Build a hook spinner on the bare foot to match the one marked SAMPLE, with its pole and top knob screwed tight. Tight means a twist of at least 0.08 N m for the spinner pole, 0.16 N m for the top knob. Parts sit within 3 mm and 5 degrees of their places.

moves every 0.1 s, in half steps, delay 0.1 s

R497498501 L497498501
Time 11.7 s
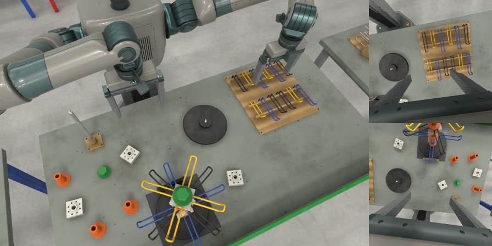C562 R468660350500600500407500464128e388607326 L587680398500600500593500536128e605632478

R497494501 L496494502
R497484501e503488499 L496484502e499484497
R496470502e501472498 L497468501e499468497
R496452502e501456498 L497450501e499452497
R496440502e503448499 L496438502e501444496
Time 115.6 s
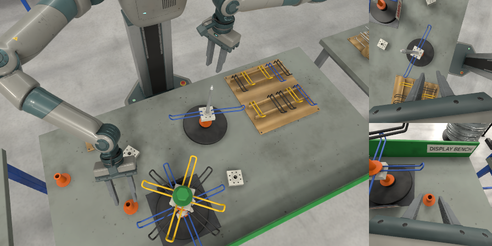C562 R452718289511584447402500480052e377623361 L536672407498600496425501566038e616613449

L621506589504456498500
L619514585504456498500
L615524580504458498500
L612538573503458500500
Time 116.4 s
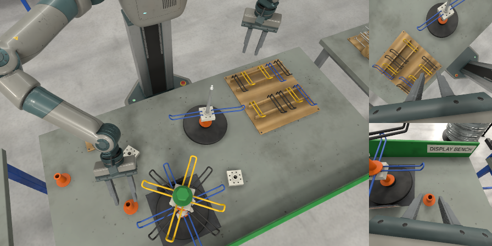C562 R452718289511584447402500480052e377623361 L576683433499600498402499521038e635623499

L598596546501458498500
L596600544501458498500
L596600544501458498500
L595600543501458498500
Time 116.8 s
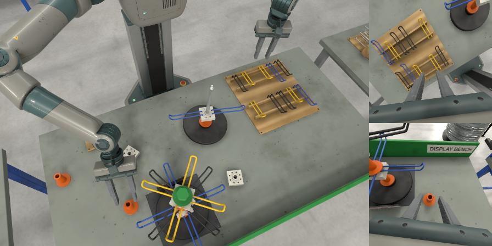C562 R452718289511584447402500480052e377623361 L593700440499600499400499495038e635630518

L595600543501458498500
L588594539501462498500
L579582534500466497500
L562562527500474497500
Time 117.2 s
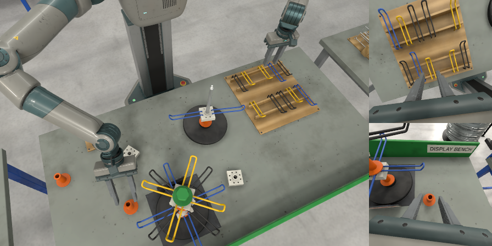C562 R452718289511584447402500480052e377623361 L610718447499600500404499471038e633633528

L542542520498482499500
L523524512498488499500
hold
hold
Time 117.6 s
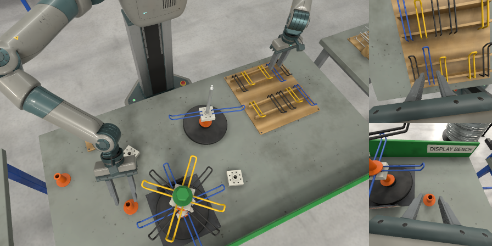C562 R452718289511584447402500480052e377623361 L617725451500600500408500461038e632633531

L499498502
hold
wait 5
L496498499
hold
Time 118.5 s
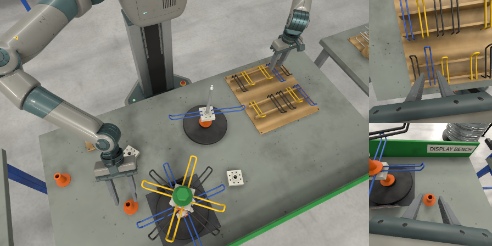C562 R452718289511584447402500480052e377623361 L617725451500600500408500460038e632633531

hold
hold
L497506500
L497516500
L497530498
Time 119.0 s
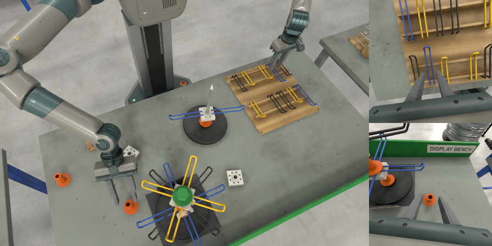C562 R452718289511584447402500480052e377623361 L617726450500600500408500461038e632634531

L497538498
L496534499
L497524500500500500500
L499510502
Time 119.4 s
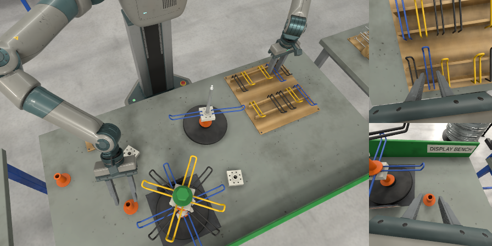C562 R452718289511584447402500480052e377623361 L616732450500600500408500461038e633636529

hold
L499500502
L499498502500500500462
hold
